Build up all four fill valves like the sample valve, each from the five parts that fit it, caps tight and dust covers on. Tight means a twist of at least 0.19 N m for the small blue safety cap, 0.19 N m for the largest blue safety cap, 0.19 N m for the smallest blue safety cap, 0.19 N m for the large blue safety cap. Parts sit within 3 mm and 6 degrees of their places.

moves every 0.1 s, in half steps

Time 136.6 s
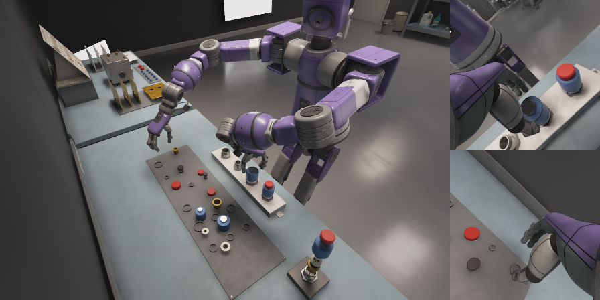C541 R425665452500600500432500427053t515513624i524581625m506581625r490540566e477598533 L519673422497600499406497465062t516492625i523415625m506415625r490459565e552596382

R515522470500494500500 L497476488504426496500t499500500e541494464
R515522470500494500500 L499482484502426500500e550494457
R513522471500494500500 L498488480500428500500e554494459
R515524470500494500500 L496492474500428500500e559494460
R515522468500496500500 L493490468500426502500e563492460
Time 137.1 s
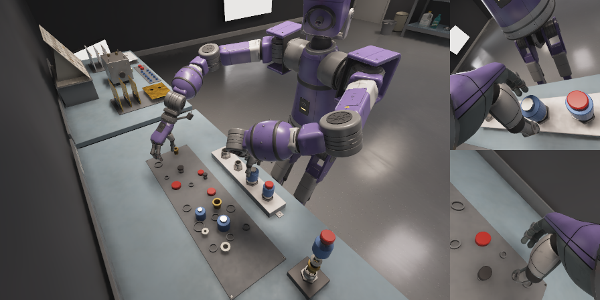C541 R430671443500600500436500423053t515513624i524581625m506581625r490540566e477601527 L518668417500600499457499410062t515492625i523415625m506415625r490459565e565594372

R515524470500496500500 L495492462500428500500e565492462
R513522471500494500500 L494490458502430500500e565492468
R511520471500494500500 L491486451500428502500e568488472
R513522471500494500500 L491488445500428502500e568486476
R515526470500494500500 L490490439500428500500e564488480
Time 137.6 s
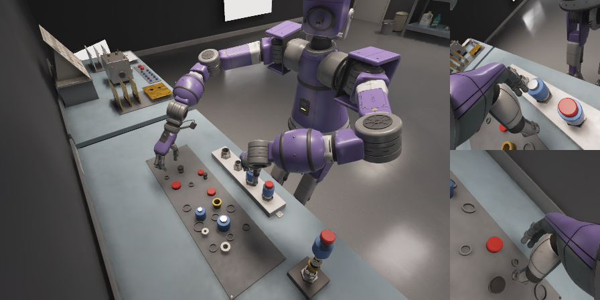C541 R433678435501600501441501420053t515513624i524581625m506581625r490540566e477605520 L516665404500600500523500403062t515492625i523415625m506415625r490459565e583591364

R513520471498494500500 L488488431500428500500e561484484
R514522473 L487488425500428502500e557482487
R512522477500496500500 L487488419500426502500e551482491
R512520475 L486488413500428500500e542480494
R510516475500496502500 L483486405500430500500e532478497
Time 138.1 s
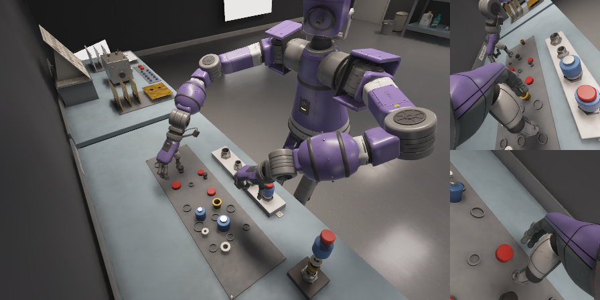C541 R437683428501600500444501417053t515513624i524581625m506581625r490540566e478608513 L512662382500600500579500439062t515492625i523415625m506415625r490459565e597586361

R512524479500494500500 L483492399500428500500
R508516477 L480486391498426500500e518486500
R509516483500496500500 L479488381498426500500e508492501
R505510489 L479488379498428500500e494496501
R503510494 L479492379498428500500e486502501
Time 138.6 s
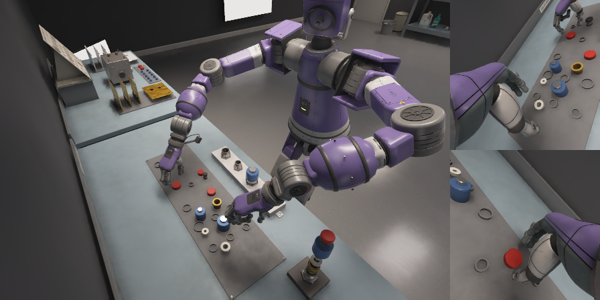C541 R439688424500600501447501415053t515513624i524581625m506581625r490540566e479611508 L507659351500600500600500503062t515492625i523415625m506415625r490459565e600584360

R503508494 L480494389498430500500e476502502
R503504492500498500500 L484498417498442500500e476502502
R503508494 L492504453498462500500e484508501
L496502478498480500500
L497498492
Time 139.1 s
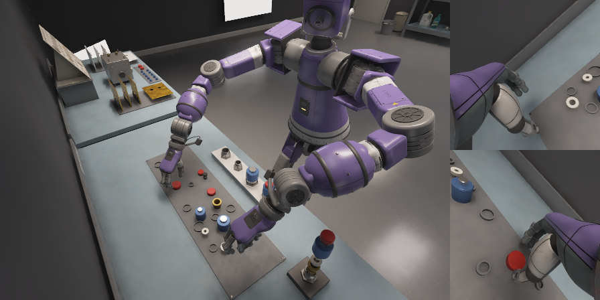C541 R439689422500600501447501415053t515513624i524581625m506581625r490540566e480612506 L504658336499600500592500540062t515492625i523415625m506415625r490459565e595585361

hold
hold
hold
R500504500t500501500i500499500m500499500
R500518500t500505500i500495500m500495500
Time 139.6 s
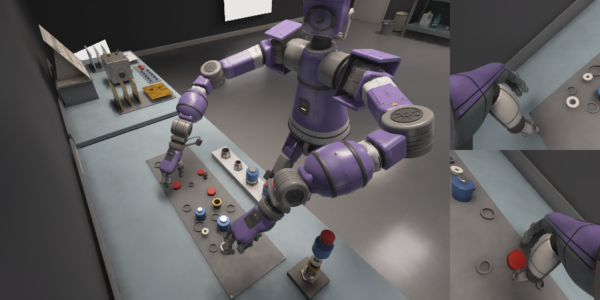C541 R439690422501600501447501415052t515514624i524580625m506580625r490540566e480612506 L504658336500600500592500540062t515492625i523415625m506415625r490459565e595585361

R500532500
R498528500t500505500i500495500m500495500
R500516500t500504500i500495500m500495500
R500506500t500504500i500495500m500495500
Rt500504500i500496500m500495500
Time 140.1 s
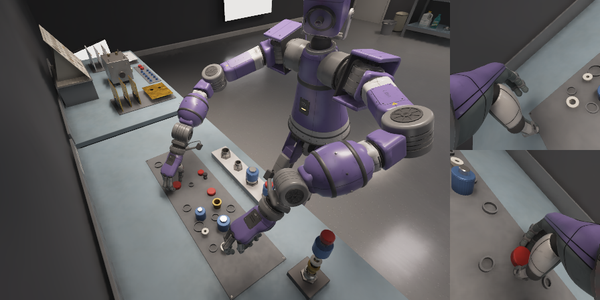C541 R439695422501600501447501415037t515520625i524572625m506572625r490540566e481616504 L504658336500600500592500540062t515492625i523415625m506415625r490459565e595585361

Rt500504500i500496500m500495500
Rt501504499i500499500m500498499
Rt501513497i499495499m500495498r500500498
Rt502522495i499491498m500491497r500500497
Rt502522494i499489497m500490496r500500497
R500498500t501523494i499488497m500488496r500500497
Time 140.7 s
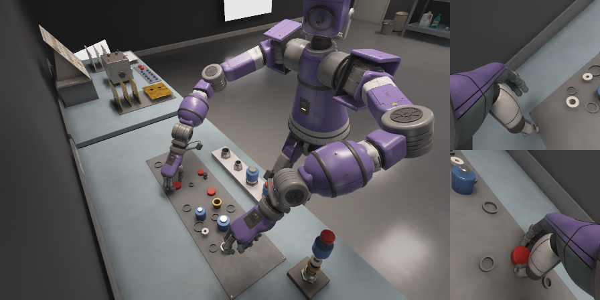C541 R439695422501600501447501415033t515523624i524571625m506570625r490540563e481616504 L504658336500600500592500540062t515492625i523415625m506415625r490459565e595585361

R500486500r500500497
R504472500r500500497
R532462499498496500500r500501497
R566458500500492500500
R591456502500490500500
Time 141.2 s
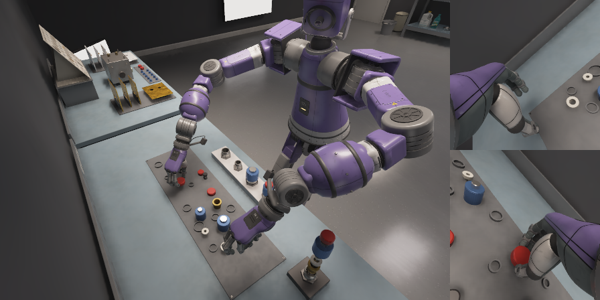C541 R447687422500600500450500413032t515523624i525570625m507570625r490541558e479611510 L504658336500600500592500540062t515492625i523415625m506415625r490459565e595585361

R600454501500490500500t502523494r500501498e489474535
R606458500500490498500e492478527
R608458498500490498500
R606460500502490498500r500501499
R610458500502490498500
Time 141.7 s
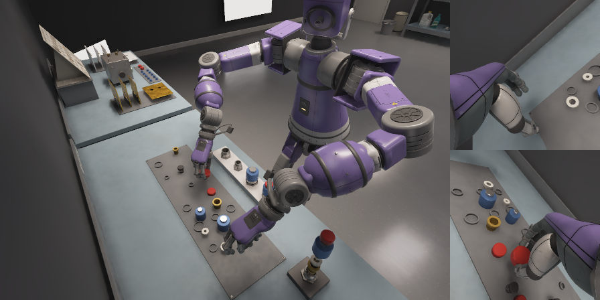C541 R474676422500600500458500409032t515523624i525570625m507570625r490542556e477607517 L504658336500600500592500540062t515492625i523415625m506415625r490459565e595585361

R610462500502490500500
R610466498500490500500e498492482
R610468498500490498500
R608472500502490498500
R602482501502490500500
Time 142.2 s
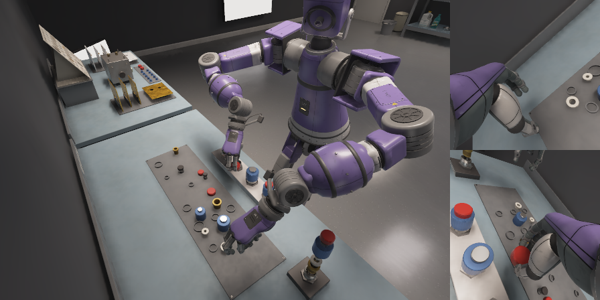C541 R504666422500600500466500406032t515523624i525570625m507570625r490543556e477606512 L504658336500600500592500540062t515492625i523415625m506415625r490459565e595585361

R592492500500490500500
R564504498e507510467
R532512499500496498500
R512510501
R504506502t503523494i498488497
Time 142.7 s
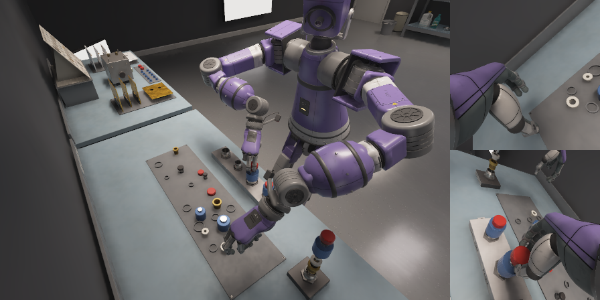C541 R519667422501600500471500404032t515523624i525570625m507570625r490543556e479609505 L504658336500600500592500540062t515492625i523415625m506415625r490459565e595585361

hold
hold
R498508500
R496516500
R496518500
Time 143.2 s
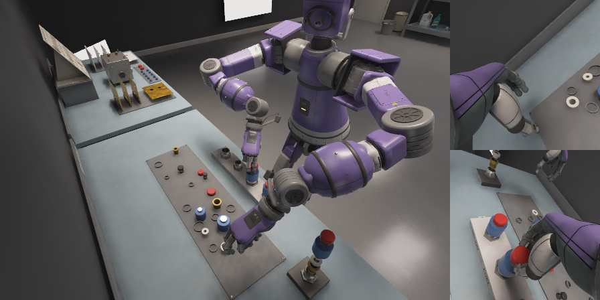C541 R519669422501600500471500404032t516523624i524570625m507570625r490543556e479610505 L504658336500600500592500540062t515492625i523415625m506415625r490459565e595585361

R498514500
R500514500
R500518500
R502518500
R500516500
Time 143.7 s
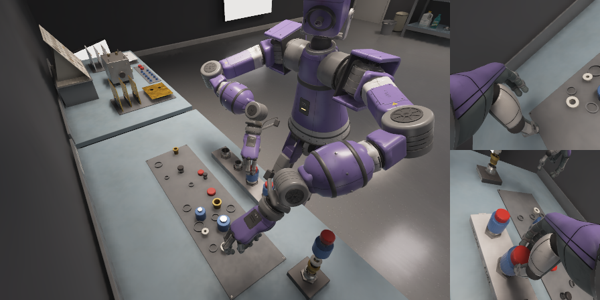C541 R519673422501600500471500404032t516523624i524570625m506569624r490543556e480613506 L504658336500600500592500540062t515492625i523415625m506415625r490459565e595585361

R500514502m499490498
hold
R500504502
R500498502
R500494500
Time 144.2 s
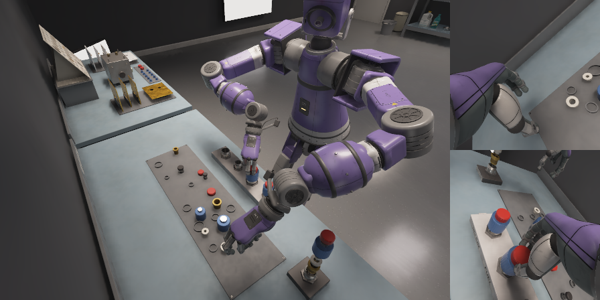C541 R519673422501600500471500404031t516523624i524570625m505569625r490543556e480613506 L504659336500600500592500540062t515492625i523415625m506415625r490459565e595585361

R500490500
R500490500
hold
hold
R500494500500502500500t501512498i499494499m500495498
Rt500501500i500499500m500500499
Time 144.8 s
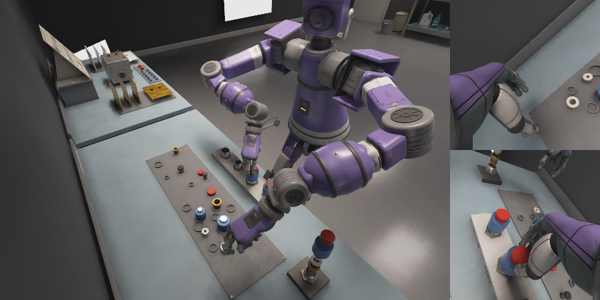C541 R519672422501600500471501404033t515523625i524571625m505570626r490543556e480613506 L504658336500600500592500540062t515492625i523415625m506415625r490459565e595585361

R500494500500504500500t500499500i500501500m500501500
Rt500499500i500501500m500501500
Rt500499499i500502499m500502500
R500502500500498500500t500498500i500503500m500503500
R500500500500496500500t500495500i500506500m500506500r500499504
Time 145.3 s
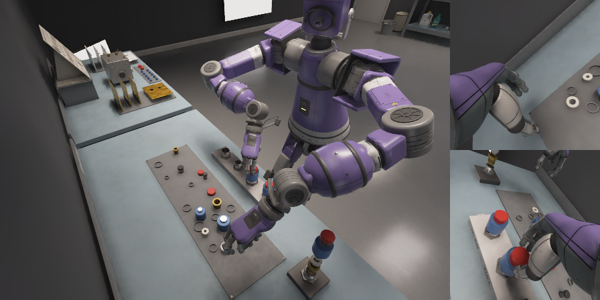C541 R519672422501600500470500405038t515520624i525574625m505573626r490543556e480613506 L504658336500600500592500540062t515492625i523415625m506415625r490459565e595585361

Ri499504500r500498506
R500486502500498500500m501503500r500497507
R492474505t500499500r500499505
R464474521r500500504e487468535
R434482542e484462570
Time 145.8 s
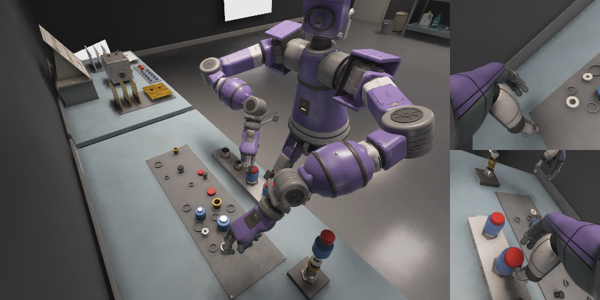C541 R517668423501600500472500404047t515516625i524578625m506578626r490540564e478608509 L504658336500600500592500540062t515492625i523415625m506415625r490459565e595585361

R411494556e488468593
R401506561e497474601
R395514564
R395516564
R397520564
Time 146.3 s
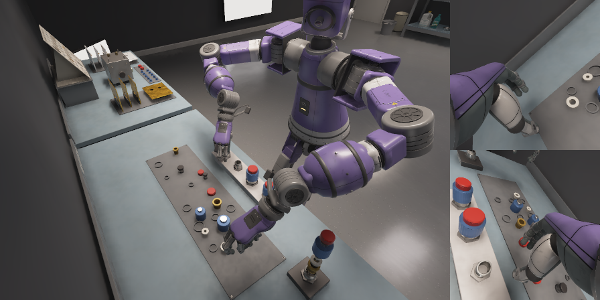C541 R490669440501600500472500404047t515516625i524578625m506578626r490540566e478602535 L504658336500600500592500540062t515492625i523415625m506415625r490459565e595585361

R397522562
R399524561e512480547
R397524562
R397524562
R397528564
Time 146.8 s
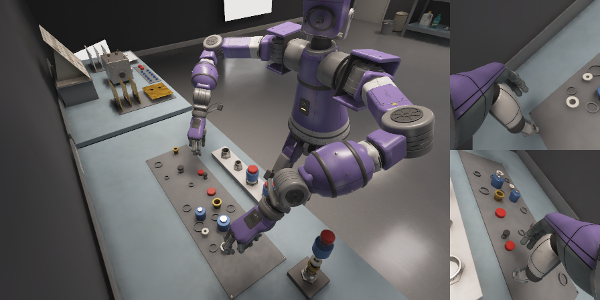C541 R462675457501600500471500404047t515516625i524578625m506578626r490540566e481598548 L504658336500600500592500540062t515492625i523415625m506415625r490459565e595585361

R397528562
R401530561
R409528557
R420526549
R439522536
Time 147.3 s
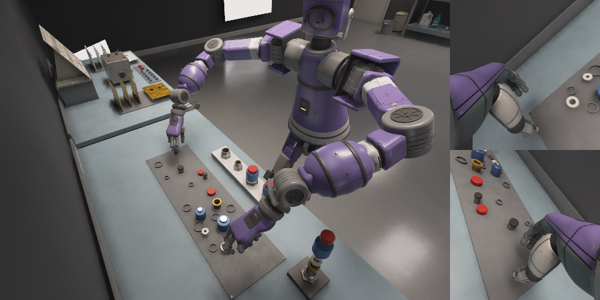C541 R436683473501600500471500404047t515516625i524578625m506578626r490540566e482603548 L504658336500600500592500540062t515492625i523415625m506415625r490459565e595585361

R464516521
R485508509
hold
hold
R500520500t500503500i500498501m500496500
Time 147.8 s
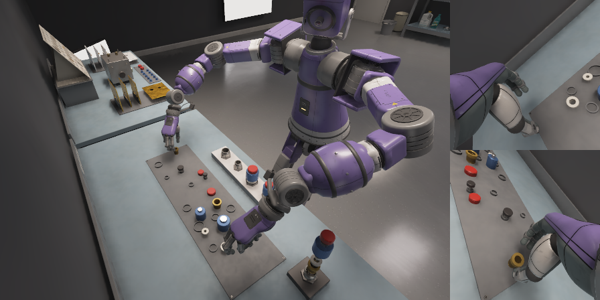C541 R432685476501600500471500404047t515516625i524578625m506578626r490540566e482605547 L504658336500600500592500540062t515492625i523415625m506415625r490459565e595585361

R498536498t500506500i500495501m500494500
R498534498i500495500m500494500
R498518498t500505500i500493500m500494500 L500500500
R500508500t500505500i500493500m500494500
Rt500505500i500494500m500494500
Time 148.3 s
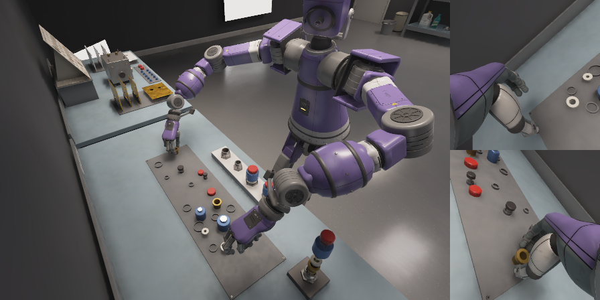C541 R431691475500600500471500404031t515523625i524569626m506568626r490540566e482609545 L504658336500600500592500540062t515492625i523415625m506415625r490459565e595585361

Rt500505500i500493500m500494500
Rt500505500i500493500m500494500
Rt500503499i500493499m500493499
Rt500505499i499497499m500497499
Rt501513497i499496498m500496497r500500498
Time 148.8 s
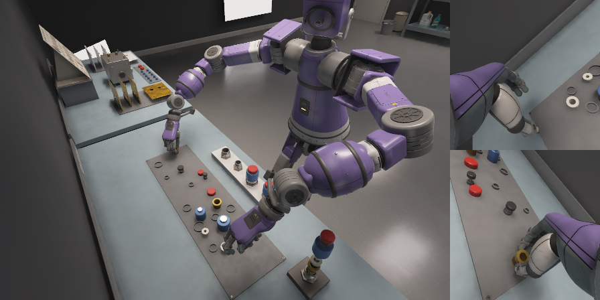C541 R431691475500600500471500404022t515525625i524562626m506562626r490540566e482609545 L504658336500600500592500540062t515492625i523415625m506415625r490459565e595585361

Rt502519495i499494498m500495497r500500497
Rm499493497r500500497
Rt501517495i499491497m499491497r500500497
Ri498490497r500500497
R500498500r500500497
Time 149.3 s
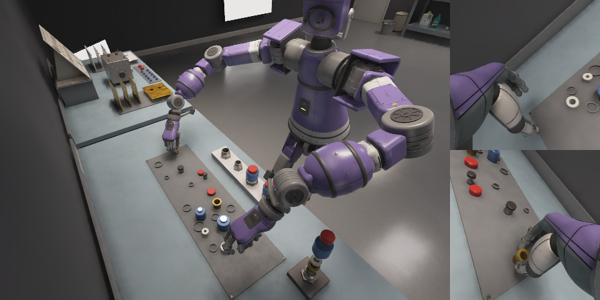C541 R431691476500600500471500404019t516528624i524563626m506562626r490541561e482609545 L504658336500600500592500540062t515492625i523415625m506415625r490459565e595585361

R500486500r500501497
R506474497e497476508
R533468487r500501498
R564468472
R585470462r500501498
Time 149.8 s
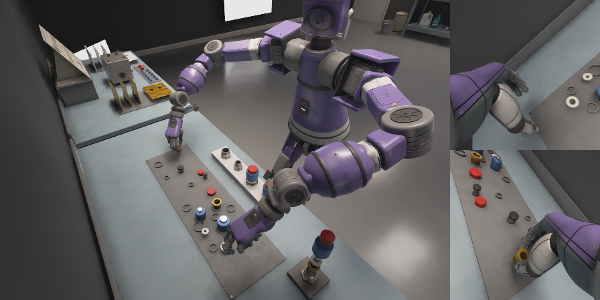C541 R438685473500600500471500404020t516528624i524563626m506562626r490542557e482603548 L504658336500600500592500540062t515492625i523415625m506415625r490459565e595585361

R594472457
R600472455
R600474457
R600478457
R598478455
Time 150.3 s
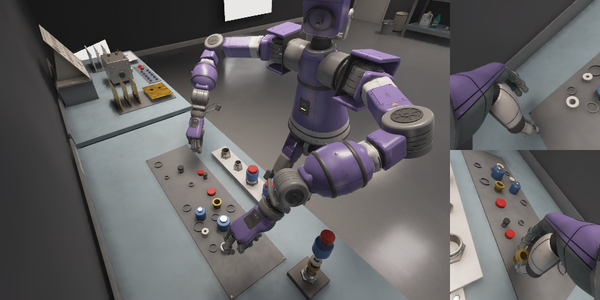C541 R462679462500600500472500404020t516528624i524563626m506562626r490543556e483598551 L504658336500600500592500540062t515492625i523415625m506415625r490459565e595585361

R600478455e492508481
R598480455
R602482454
R600484457t499516495r500501500
R593488459
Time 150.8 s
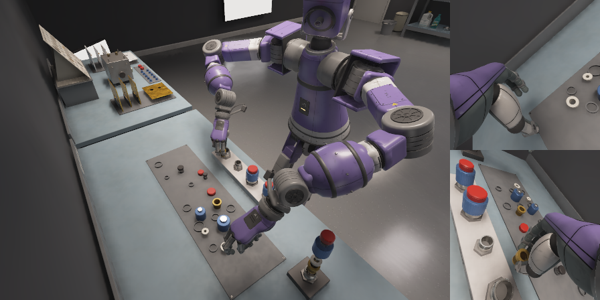C541 R492673449500600500471500404020t515528624i524563626m506562626r490543556e480603542 L504658336500600500592500540062t515492625i523415625m506415625r490459565e595585361

R583494462e489522441
R560502472
R535508485
R516508495
hold
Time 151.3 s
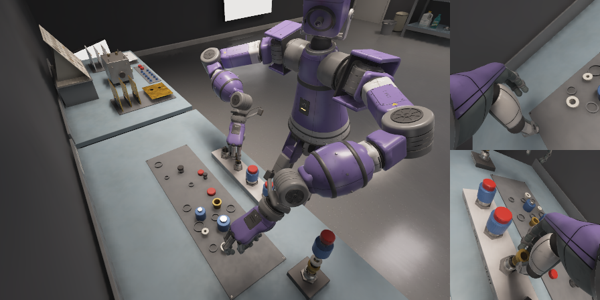C541 R506673443501600500471500404020t514528624i524562625m506562626r490543556e479608532 L504659336500600500592500540062t515492625i523415625m506415625r490459565e595585361

Rt502517495
hold
hold
R500508500498500504500
R500514498497500506500
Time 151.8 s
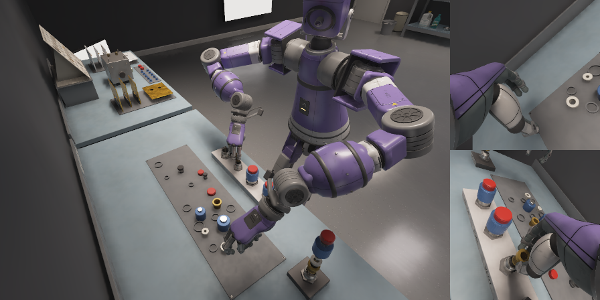C541 R505674443499600500471499404020t515528624i524562626m506562626r490544556e479608532 L504658336500600500592500540062t515492625i523415625m506415625r490459565e595585361

R502518500
R500516500498500502500
R502520500
R500522500
R500520500
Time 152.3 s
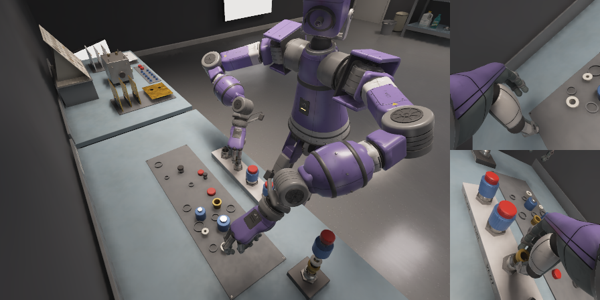C541 R506679442497600498471498404020t515528624i524562626m506562626r490544556e480612532 L504658336500600500592500540062t515492625i523415625m506415625r490459565e595585361

R500518500
R500510500
hold
hold
R500502500500502500500t501508498i499496499m500496498 L496502504t500496500i500505500m500506500
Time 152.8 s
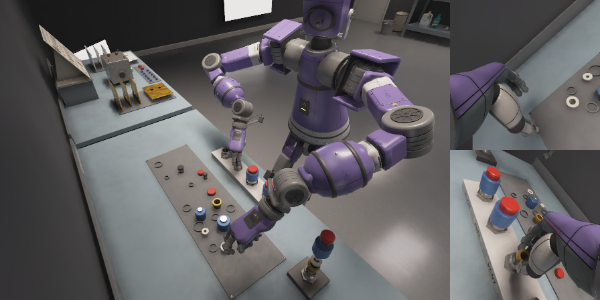C541 R506681442497600498472497404020t515528624i524562626m506562626r490544556e480614532 L504658336500600500592500540062t515492625i523415625m506415625r490459565e595585361

Rt501500500i500499500m500499500 L491506509500498500500t500490500i500511500m500511500
R500500500500504500500t500499500i500501500m500501500 L489506511500496500500t500489500m500507500
Rt500499500i500502500m500502500 L489506511500496500500t500497500i500505500m500505500
Rt499499500i500502500m500503500 L482512518500494500500t500497500i500502500
R500498500500498500500t500498500i500503500m500503500 L474522526500492500500i500502500
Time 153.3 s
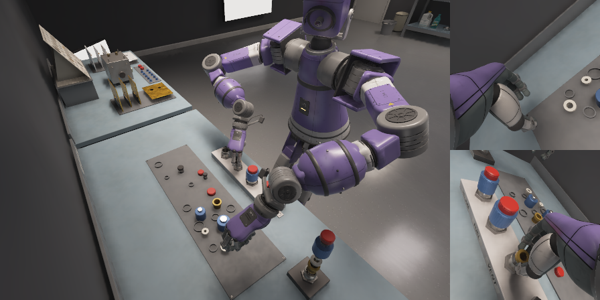C541 R506681442497600498469497405024t515525624i524565626m506564626r490544556e480614532 L502660338500600500591500542043t515483625i523426625m506425625r490459565e592585361

R498488500502498498500t500492500i500509500m500510500r500498504 L471526531500492500500t501489498i500506499m500505499r500500498
R488476503t500488500i500514500m500514500r500497506 L471526529500492500500t500499500i501500500m500501500r500500501
R457468510502506496500t500491500r500497507e494460519 L469528531500490500500t500501500
R425468517504512496500t500496500m501505499r500499505 L467530533500488500500i500497500
R402470523502516498500r500500504 L465530533498488500500e455512516
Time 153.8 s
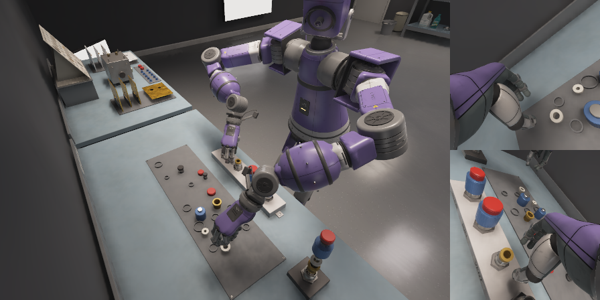C541 R497675444500600500466500406050t515514624i524579626m506579626r490540563e479607536 L493668347500600500586500551038t515479624i524427625m506427625r490459566e582589364

R390470526500520498500 L465534535498490500500e453514518
R388470526500520500500 L467532535500490500500
R384472529502520500500 L467538535500488500500
R386472526500520500500 L465532531500488502500
R388474526500520500500 L467532533500490500500
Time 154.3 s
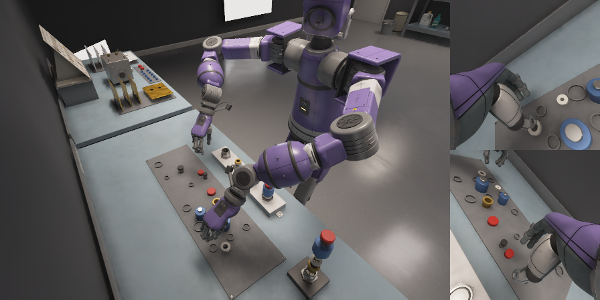C541 R467668452501600500449501414050t515514624i524580626m507579625r490540566e481598545 L484677356500600500580500560038t515480624i524426625m506427625r490459566e570594369

R388474528500520502500 L469532531500490500500
R386474528500520502500 L472530529498490500500
R388476526500520500500e495482490 L474530526500492500500
R388476524500520500500 L474528524500492500500
R394478524500518502500 L480522520500494500500
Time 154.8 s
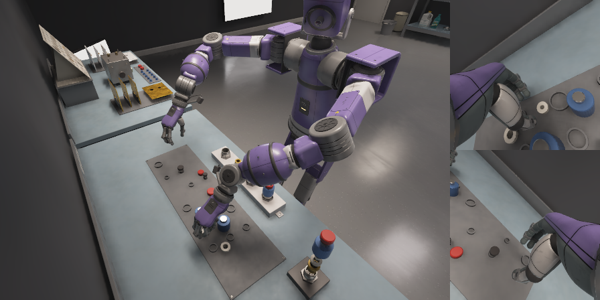C541 R436661459501600500434501425050t515514624i524580626m507579625r490540566e480594545 L476685364501600500575500567038t515480624i524426625m506427625r490459566e561601376

R408484523500516502500 L487514513498496500500
R431488518500512502500 L493512509
R459498510502508500500 L494512505500498502500
R480500504 L496506502e492500505
R494500501500502502500 L498502502500498500500
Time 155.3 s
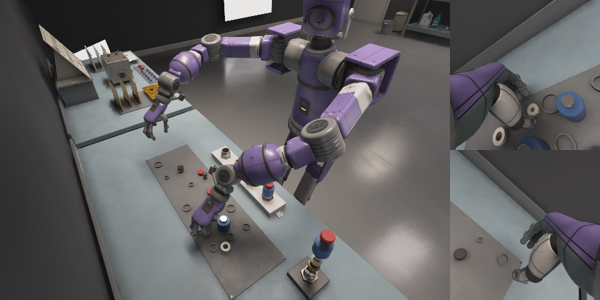C541 R420659463501600501427501431050t515514624i524580626m507579625r490540566e479594540 L474689366500600500573500569038t515480624i524426625m506427625r490459566e558603379

hold
hold
L502518498t500497500i500502500m500503500
L502534498t500494500i500504500m500505500
L500532500m500505500
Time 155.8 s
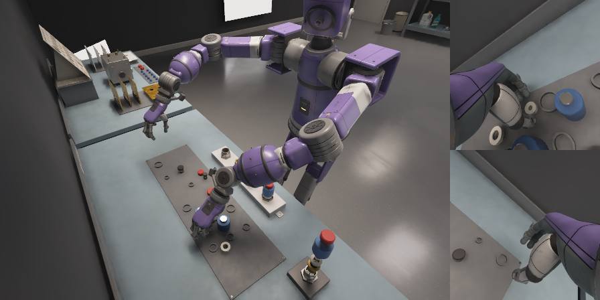C541 R420658463500600500427500431050t515514624i524580626m507579625r490540566e479594540 L474692366500600500572500569033t515477624i524428625m506429625r490459566e557606380

L500516500t500495500i500504500m500505500
Lt500496500i500504500m500505500
Lt500496500i500504500m500505500
Lt500496500i500504500m500505500
Lt500496500i500504500m500505500
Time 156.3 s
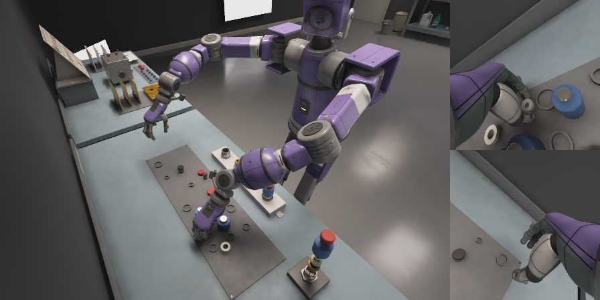C541 R420658463500600500427500431050t515514624i524580626m507579625r490540566e479594540 L474694366500600500572500569020t515471625i524434625m506437625r490459566e557607380

Lt500501500i500504500m500500499
Lt500495499i500501500m500502499r500500499
Lt501489497i499502499m500504498r500500497
Lt501485496i499503499m500506498
Lt501490497m500505498r500500497
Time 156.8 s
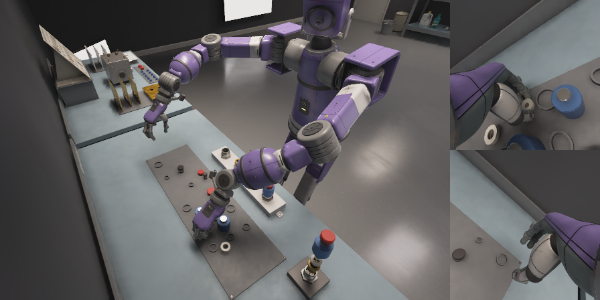C541 R420658463500600500427500431050t515514624i524580626m507579625r490540566e479594540 L474694366500600500572500569018t516469624i523435625m507438625r490459564e557607380

L500498500t500490497i500505498m499506498r500500497
L500488500
L500472504500504500500r500500497
L508452523500514500500
L518438547500522500500i499504499r500499497e527444467
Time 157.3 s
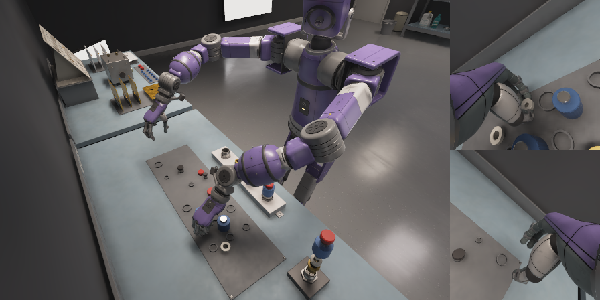C541 R420658463500600500427500431050t515514624i524580626m507579625r490540566e479594540 L474688369500600499575500566017t516469624i524436625m506438625r490459560e559603378

L531444573500528500500t500489497i499505499r500499497e529446469
L541456593502532498500t500488497m500507498e530458475
L544466606502534498500t501486496i499506499m500507497r500499498e526470482
L544478606502534500500e517480488
L544484610502534500500i499507498r500499499e509486493
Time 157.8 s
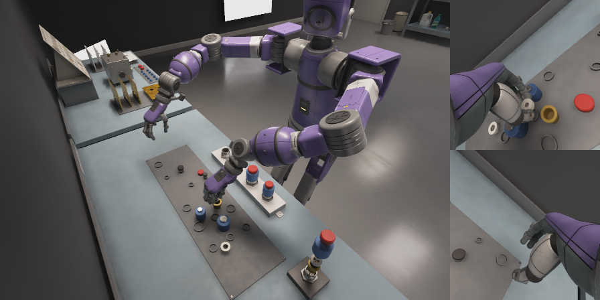C541 R420658463500600500427501431050t515514624i524580626m507579625r490540566e479594540 L485677393499600500591501541016t516468624i524436625m506438625r490458556e566593371

L544486606500534498500t500487496m500507497e502490498
L544488608500534498500e496492502
L546492606502534498500e489498507
R500500500 L546496610502534498500t500489497i499505499m500506498e483500512
L544500608500532500500t500490497i499504499m500505498e475506516
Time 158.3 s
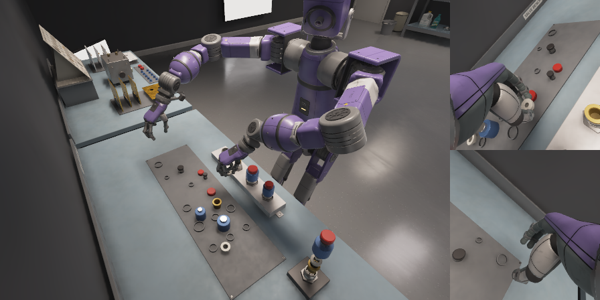C541 R420659463500600500427501431050t515514624i524580626m507579625r490540566e479594540 L497674422500600499599500511016t516469624i524436625m506438625r490457556e564592372

L542500603500530500500t500491497e472508519
L538504589502528498500t500490497e472510519
L528504564502522498500t500489497i499505499m500506498e477508516
L516504539500512500500
L508504519500506500500
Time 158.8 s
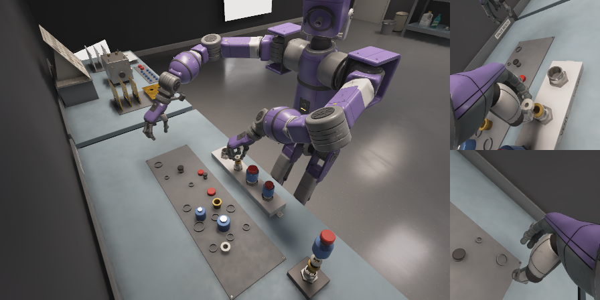C541 R420658463500600500427500431050t515514624i524580626m507579625r490540566e479594540 L505675441500600499600500490017t515469624i524436625m506438625r490457556e558594377

L503502506502502500500
hold
hold
L500506496500500504500
L502512496499500506500
